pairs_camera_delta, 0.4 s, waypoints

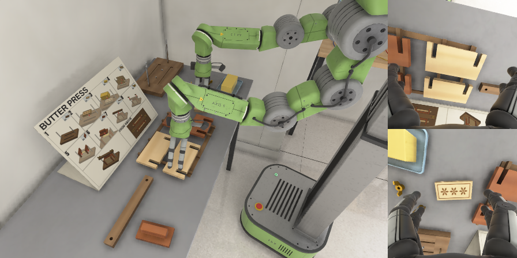R 39 -178 1158, 0 68 73, -14 73 -67, 122, tips 18 -70 147, 18 69 147, -18 69 147, -18 -69 147. L -41 61 936, 0 67 74, -21 72 -66, 126, tips 18 101 127, 18 -100 130, -18 -100 130, -18 100 130. Base. Camera 819, 0 -68 -74

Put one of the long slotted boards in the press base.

R: position x=-1 y=+7 z=+2 rotation rx=+0.0 ry=-0.4 rz=-0.6 grip=+1 thumb thumb_x=+0 thumb_y=+0 thumb_z=+0 index index_x=+0 index_y=+0 index_z=+0 middle middle_x=+0 middle_y=+0 middle_z=+0 ring ring_x=+0 ring_y=+0 ring_z=+0 | L: position x=-3 y=+11 z=+3 rotation rx=-0.1 ry=+6.7 rz=+7.8 thumb thumb_x=+0 thumb_y=+1 thumb_z=-1 index index_x=+0 index_y=-2 index_z=-2 middle middle_x=+0 middle_y=-2 middle_z=-2 ring ring_x=+0 ring_y=+2 ring_z=-2
